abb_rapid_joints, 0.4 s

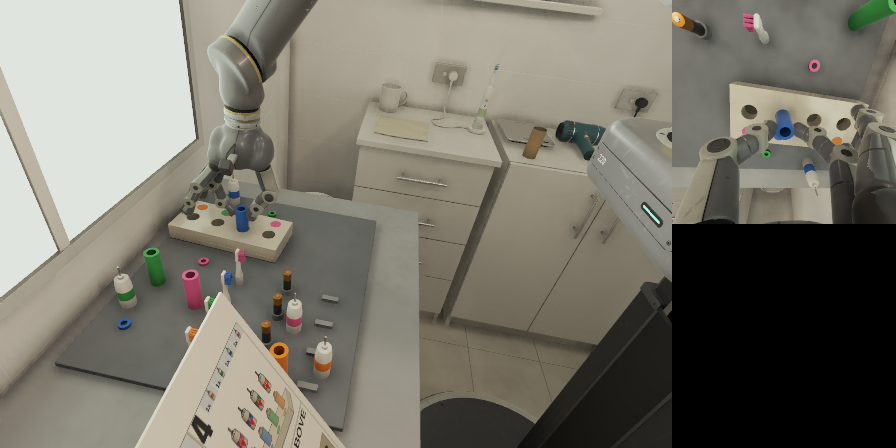R joints 9 60 -6 82 0 42 -34, 686 -142 94, 5 0 -100, 100 5 5, 18, tips 0 -20 176, 30 96 176, 0 21 177, -30 95 176. Torso joints 905. Base. Camera 429 451 523, 9 -81 -58, -98 -18 10
MoveAbsJ [8.8,59.5,-6.3,82.3,-0.3,41.7,-33.9], vmax, fine, tool0;
g_MoveTo 18.0;
Set_thumb [0.0,-20.5,175.5];
Set_index [30.3,95.8,176.1];
Set_middle [0.0,20.8,177.4];
Set_ring [-30.3,94.6,176.1];
Set_torso [905.0];
Set_base [0.0,0.0,0.0];

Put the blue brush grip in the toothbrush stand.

g_MoveTo 25.0;
Set_thumb [0.0,-24.8,176.0];
Set_index [30.3,95.4,176.3];
Set_middle [0.0,25.2,177.8];
Set_ring [-30.3,95.3,176.3];
